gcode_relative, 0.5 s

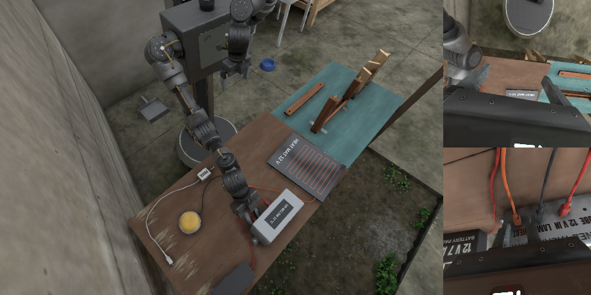R 757 -313 53, 56 5 -83, -10 100 0, 30. L 313 -54 293, 0 0 -100, 0 100 0, 110. Base. Camera 853 -560 964, -40 33 -85, 62 79 1

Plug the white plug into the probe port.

T1 G91 G1 X-27.6 Y-65.5 Z27.1 A0.4 B-3.2 C-1.3 S29.8
